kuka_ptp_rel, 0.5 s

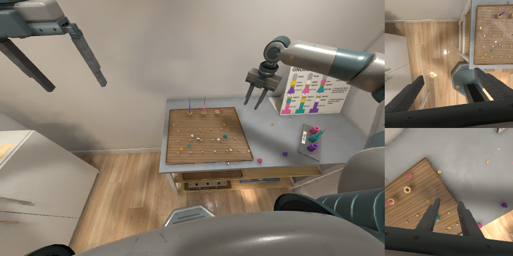R joints 95 62 -94 104 -88 90 -88, 572 -406 1008, -1 0 -100, -76 -65 1, 44. L joints 114 47 -80 110 -64 109 -111, 504 249 1249, 0 0 -100, 0 -100 0, 128. Torso joints 737. Base. Camera 130 -15 1455, 61 -11 -79, -18 -98 0

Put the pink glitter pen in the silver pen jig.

R: PTP_REL {A1 0.59, A2 -15.32, A3 2.27, A4 -9.81, A5 1.76, A6 2.12, A7 6.68}
L: PTP_REL {A1 0.00, A2 0.05, A3 0.01, A4 0.10, A5 0.01, A6 -0.03, A7 0.05}
